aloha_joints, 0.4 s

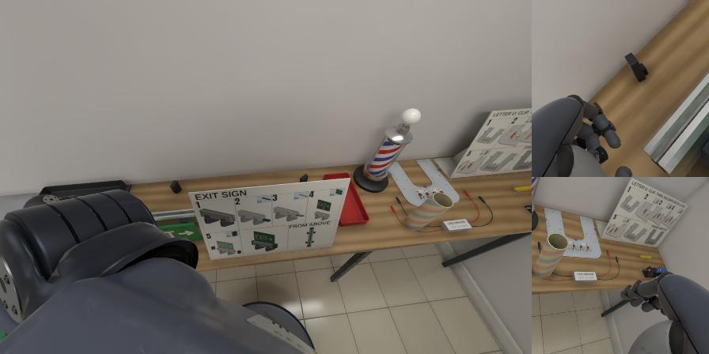R joints 3 94 7 124 77 -66 38, 459 -382 388, 0 0 -100, 100 0 0, 96, tips 15 -12 123, 21 106 124, 4 106 125, -13 107 122, -28 104 102. L joints -36 22 71 83 76 -74 -50, 128 640 71, 6 -18 -98, -95 -31 0, 10, tips 17 -29 106, 18 -65 108, 6 -43 74, -10 -40 66, -21 -39 59. Torso joints 780. Base. Head 34 52. Camera 113 42 725, 51 34 -79, 56 -83 0
[-0.621, 0.388, 1.241, 1.441, 1.319, -1.285, -0.875, 0.11, 0.017, -0.029, 0.106, 0.018, -0.065, 0.108, 0.006, -0.043, 0.074, -0.010, -0.040, 0.066, -0.021, -0.039, 0.059, 0.054, 1.640, 0.120, 2.156, 1.347, -1.148, 0.658, 1.00, 0.015, -0.012, 0.123, 0.021, 0.106, 0.124, 0.004, 0.106, 0.125, -0.013, 0.107, 0.122, -0.028, 0.104, 0.102, 0.780, 0.000, 0.000, 0.000, 0.592, 0.907]

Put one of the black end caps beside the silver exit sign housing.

[-0.591, 0.523, 1.120, 1.397, 1.360, -1.342, -1.237, 0.16, 0.016, -0.025, 0.106, 0.017, -0.069, 0.108, 0.006, -0.044, 0.074, -0.010, -0.040, 0.066, -0.021, -0.039, 0.059, 0.054, 1.641, 0.120, 2.156, 1.347, -1.147, 0.659, 1.00, 0.015, -0.012, 0.123, 0.021, 0.106, 0.124, 0.004, 0.106, 0.125, -0.013, 0.107, 0.122, -0.028, 0.104, 0.102, 0.780, 0.000, 0.000, 0.000, 0.592, 0.907]
